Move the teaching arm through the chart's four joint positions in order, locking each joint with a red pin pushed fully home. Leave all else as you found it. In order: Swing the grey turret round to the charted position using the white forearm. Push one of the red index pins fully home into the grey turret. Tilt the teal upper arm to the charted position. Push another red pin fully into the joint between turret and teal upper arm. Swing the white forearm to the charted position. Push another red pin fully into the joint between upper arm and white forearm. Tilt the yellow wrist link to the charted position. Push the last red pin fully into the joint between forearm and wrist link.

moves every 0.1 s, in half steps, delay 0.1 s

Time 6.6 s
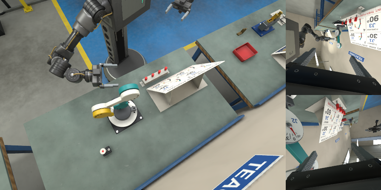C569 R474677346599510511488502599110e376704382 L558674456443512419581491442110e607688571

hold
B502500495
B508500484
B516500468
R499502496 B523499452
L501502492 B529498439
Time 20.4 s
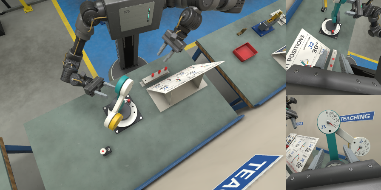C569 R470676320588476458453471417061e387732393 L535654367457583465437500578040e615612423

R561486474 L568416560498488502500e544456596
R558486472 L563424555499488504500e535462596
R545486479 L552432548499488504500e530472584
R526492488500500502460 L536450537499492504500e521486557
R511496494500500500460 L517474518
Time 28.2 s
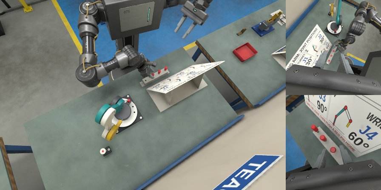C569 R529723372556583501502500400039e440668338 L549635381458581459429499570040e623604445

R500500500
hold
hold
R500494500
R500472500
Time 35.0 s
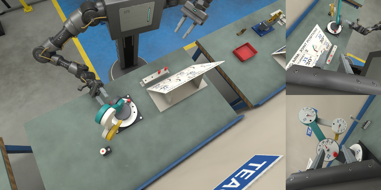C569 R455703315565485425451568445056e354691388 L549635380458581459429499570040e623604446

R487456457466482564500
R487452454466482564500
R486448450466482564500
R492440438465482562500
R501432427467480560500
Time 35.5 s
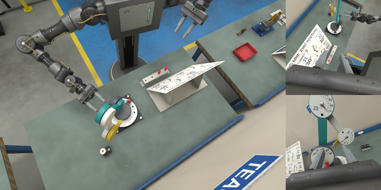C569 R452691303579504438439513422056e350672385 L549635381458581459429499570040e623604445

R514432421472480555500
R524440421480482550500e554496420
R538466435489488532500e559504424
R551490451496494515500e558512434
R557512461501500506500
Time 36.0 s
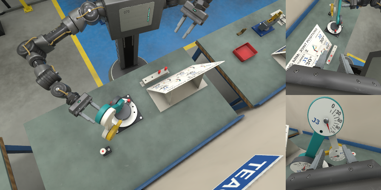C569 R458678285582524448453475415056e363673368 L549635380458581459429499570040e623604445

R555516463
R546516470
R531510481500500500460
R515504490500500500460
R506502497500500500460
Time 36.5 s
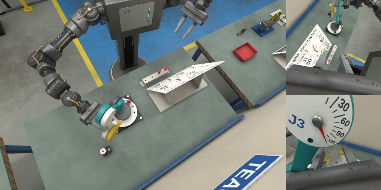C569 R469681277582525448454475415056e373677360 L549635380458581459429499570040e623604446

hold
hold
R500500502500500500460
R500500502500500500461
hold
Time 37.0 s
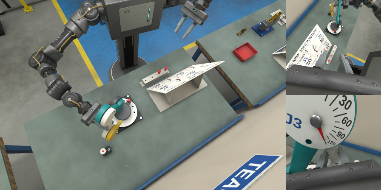C569 R470681277581525448454474415030e373677360 L549635380458581459429499570040e623604446

hold
hold
R493494491487500508500
R487490480472500517500
R483484472463500520500
R483482472461500520500
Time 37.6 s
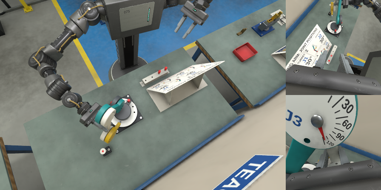C569 R468680274579524444456458420030e373676360 L549635381458581459429499570040e623604446

R483478472461500520500
R484476474461500522500
R484474476463500520500
R486474478463500520500
R487472482465500520500
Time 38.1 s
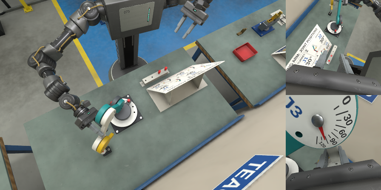C569 R465675268576519438466430437030e373675360 L549635381458581459429499570040e623604446

R489474483466500518500
R492476487472500515500
R494480491478500512500
R495486495485502508500
hold
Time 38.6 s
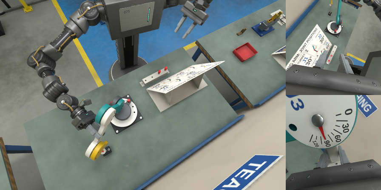C569 R463670264574513434476413457030e373674359 L549635381458581459429499570040e623604446

R500496500498500500500
hold
hold
R500498502
R500498502500500500526
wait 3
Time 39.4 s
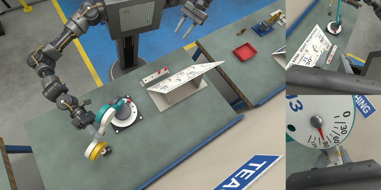C569 R462669264574513434476413457053e373674359 L549635381458581459429499570040e623604445

R497502505
R475498524
R455494546500500500484
R444494566504498501500
R449498577512498500500
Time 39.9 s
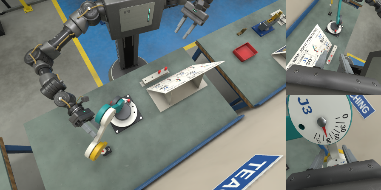C569 R456669271574513434477413457046e364672367 L550635380458581459429499570040e623604445

R475512595528494500500
R502526615540490500500
R532530625546486499500
R552530623546484497500e484474517
R570530619544482497500e500488498
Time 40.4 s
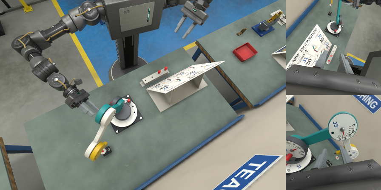C569 R455674298578531446480430432040e354664377 L549635381458581459429499570040e623604446

R578528611542482497500
R591532601542482499500
R598536594543482501500
R601540587541484504500
R602544583541486506500
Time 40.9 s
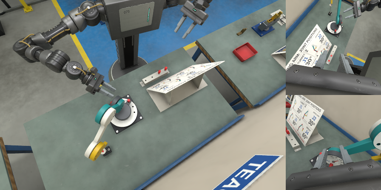C569 R476682324584545472491460409040e364667366 L549635381458581459429499570040e623604446

R602546579540488510500
R601546577538490512500
R602548579535492517500e610506426
R600548579529494520500
R594546580524496523500
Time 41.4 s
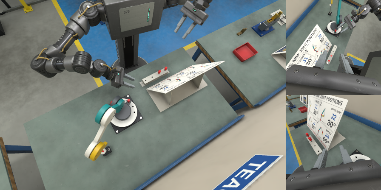C569 R501694345580560496502492400040e391671347 L549635380458581459429499570040e623604445

R590546583518496525500
R588544583512498524500
R584540582506500523500
R575536579501500520500e641464480
R567532574497500517500e630448491
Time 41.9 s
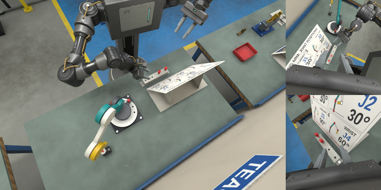C569 R524706366566575505504504400040e428667338 L549635381458581459429499570040e623604445

R555528568494502513500e620450501
R546522558493502509500e602450506
R528514534495500507500e564462508
R510504513498500502500
hold
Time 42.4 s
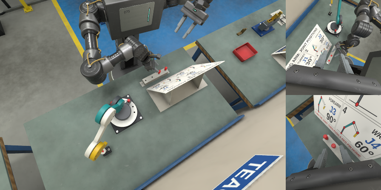C569 R536711380558581501503500400040e449656339 L550635381458581459429499570040e623603445

R496500499
hold
hold
hold
R502498502
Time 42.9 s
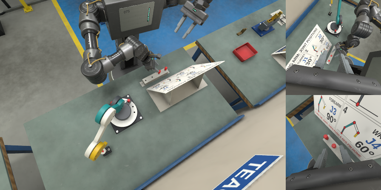C569 R535711380559581501502500400040e449657339 L549635381458581459429499570040e623604445

hold
hold
R500500500
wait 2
R506516499
R514530500
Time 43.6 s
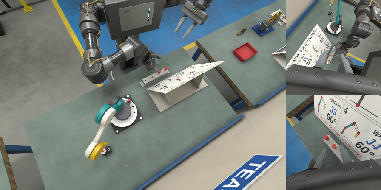C569 R536711380559581501502500400040e449658339 L549635381458581459429499570040e623604445

R518538499
R520538499
R518538499
R516534499498502500460
R510522498
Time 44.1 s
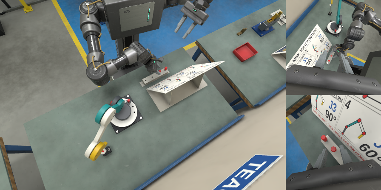C569 R540721379559581501502500400040e453667340 L549635381458581459429499570040e623604445

R504508499500500500500
hold
hold
hold
R500496502
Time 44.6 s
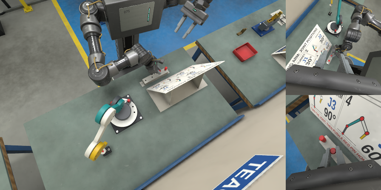C569 R541723379559581501502500400017e453668340 L549635381458581459429499570040e623604445

R500472502
R500446500
R498432498504502497500
R491436495511504492500
R481446483527510481500
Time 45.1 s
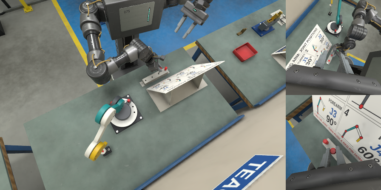C569 R541711379560580503500503400017e451659339 L550635381458581459429499570040e623604445

R469458469546516470500
R455462459555520461500
R446458452553522453500
R439452445548524448500e317598545
R429448436543526442500
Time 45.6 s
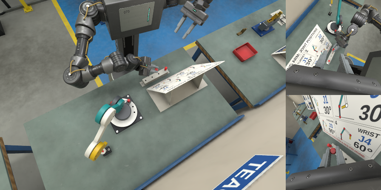C569 R530700369585550519493546412017e412679342 L549635380458581459429499570040e623604445

R418444428533528440500
R407442422523530440500
R400440421511530444500
R397440423504532447500
R397442425496536452500e408506582
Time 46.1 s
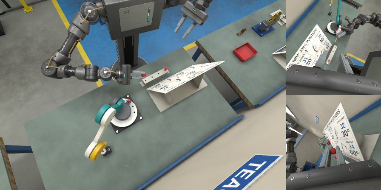C569 R507685349600501501500564423017e376693363 L549635381458581459429499570040e623604446

R395444424491540457500
R395446424488540461500
R392450422486542464500
R390452420484544466500
R390458420485546472500
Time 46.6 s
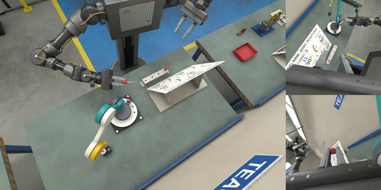C569 R479671330589467469492557418017e360691379 L549635381458581459429499570040e623604446

R390464418486548476500
R392470418487548480500e487498518
R403480424490546485500
R414488429493542491500
R426496433495536495500
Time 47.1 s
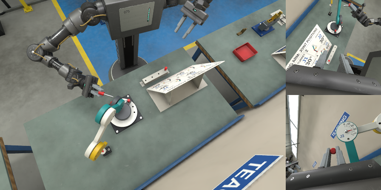C569 R454664310566451443469551420017e356690384 L549635381458581459429499570040e623604446

R440498439495532497500
R471502458498520498500
R497502478
R507502493502502500500
hold
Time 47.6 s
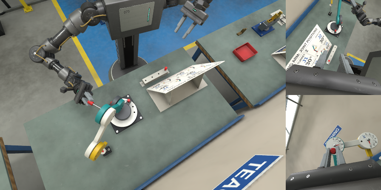C569 R447664301556449435458550424017e358693383 L549635380458581459429499570040e623604446

hold
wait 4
R500500500
hold
hold
R507500495
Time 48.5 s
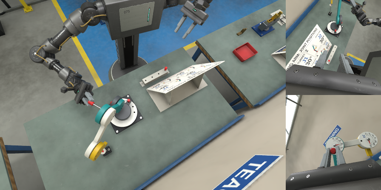C569 R448664301556449435458550424017e358693383 L549635381458581459429499570040e623604446

R515500490
R520500487
R520500487
R522500486
R524500486
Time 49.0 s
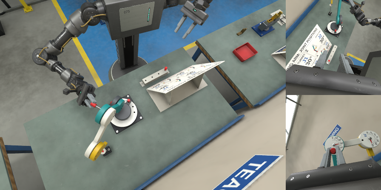C569 R452664298556449435458550424017e363697380 L549635381458581459429499570040e623604446

R530500483
R533500481
R531500481
R528500483
R524500486
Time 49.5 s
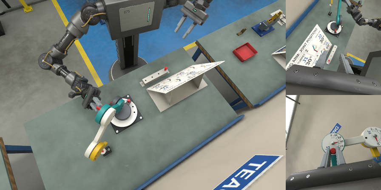C569 R459664294556449435458550424017e370702375 L549635381458581459429499570040e623604446

R518502489
R511502494500502502500
hold
hold
R507502495
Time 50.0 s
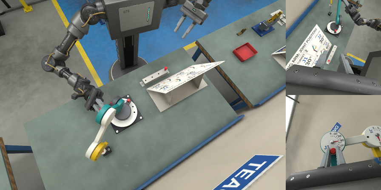C569 R462664292556449435457550424017e372703374 L549635381458581459429499570040e623604445

hold
R506500497
R500500502500500500500
R498498502500500500523
hold
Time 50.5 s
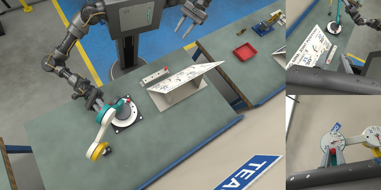C569 R462664292556449435457550424017e371703374 L549635381458581459429499570040e623604446

R500498502
hold
hold
hold
R486504512
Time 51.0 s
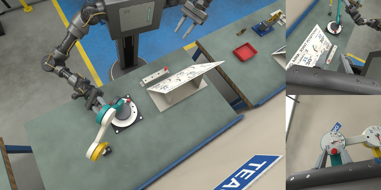C569 R462664293556449435457550424040e371703374 L549635381458581459429499570040e623604446

R462512530e460478529
R447528535497498509507
R449544520496494525500
R463560484496488541500
R478572441500480551500
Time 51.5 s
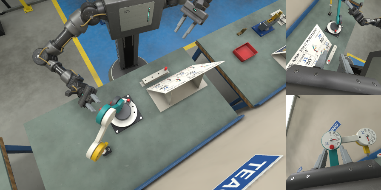C569 R451672297566457438453541422047e359692381 L549635381458581459429499570040e623604445

R487578407508476549500
R489576390521476541500
R492566386533478529500
R496560387542482520500
R511544401538488512500
